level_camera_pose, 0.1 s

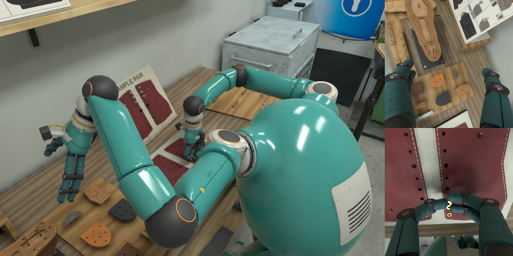R 5 749 847, 0 100 0, 56 0 83, 0, tips 0 -10 130, 12 5 129, -12 9 131. L -319 482 489, -54 82 -18, -55 -19 81, 126, tips 0 75 145, 12 -74 147, -12 -74 147. Base. Camera 1611, 0 58 81, 100 0 0
R501687462500600500556500583000t500500500i500500500m500500500 L420620372446582482445481581126t500500500i500500500m500500500 B500500500

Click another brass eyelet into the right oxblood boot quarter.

R501689462500600500556500583000t500502499m500497499
